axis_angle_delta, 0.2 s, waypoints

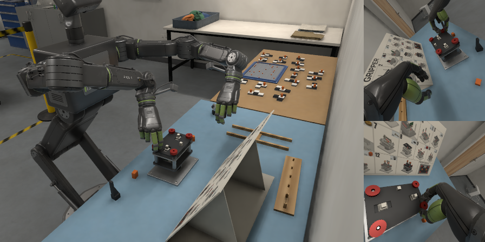R 456 -107 128, 1 0 -100, 67 -74 0, 15, tips 13 33 123, 24 60 125, 7 67 126, -10 41 57, -21 41 52. L 609 122 161, 0 0 -100, -10 99 0, 29, tips 15 -25 124, 23 -69 125, 7 -70 126, -10 -40 66, -22 -39 60. Base. Camera 930 -748 673, -43 75 -50, 87 49 -2

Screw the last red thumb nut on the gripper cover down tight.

right position: -0.2 0.0 -0.1; rotation: -0.01 0.01 -1.00 21.8; gripper: 0.0; thumb: 0.6 1.9 -0.6; index: -0.3 -1.0 -0.4; middle: -0.2 -1.6 -0.6; ring: 0.0 0.0 -0.1; little: 0.0 0.1 -0.1
left position: -0.1 0.0 0.1; rotation: 0.20 -0.39 -0.90 0.7; gripper: 2.9; thumb: 0.0 0.0 0.0; index: 0.0 0.1 0.0; middle: 0.0 -0.1 0.0; ring: 0.0 0.0 -0.1; little: 0.0 0.0 0.0
base: 0.0 0.0 0.0
